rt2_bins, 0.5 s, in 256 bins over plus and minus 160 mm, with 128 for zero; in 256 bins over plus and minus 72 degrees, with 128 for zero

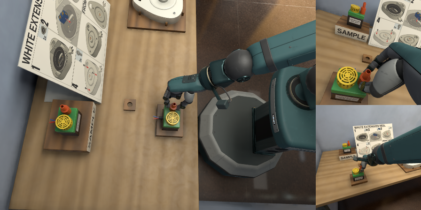R 533 139 99, 9 36 -93, 97 -23 0, 7, tips 12 31 123, 16 62 125, 6 45 63. Camera 605 366 769, -3 -32 -95, -99 -11 7

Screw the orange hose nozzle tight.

0 128 129 128 117 131 141 196 123 109 132 127 148 132 128 128 131
